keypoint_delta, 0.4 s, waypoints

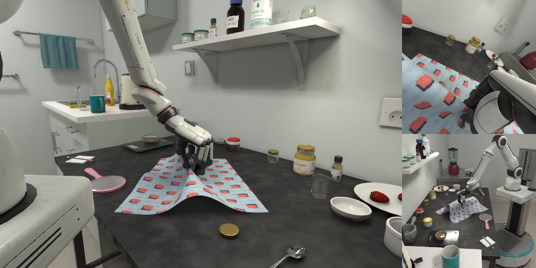R -16 284 698, 1 100 1, 100 -1 -8, 0, tips 22 49 175, 33 67 177, 9 67 177, -14 61 80, -31 59 72. Camera 320, 0 22 97, 100 0 0

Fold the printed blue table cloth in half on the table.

R470423502495499500495500500t500511497i499496499m500497498r500500500l501500500
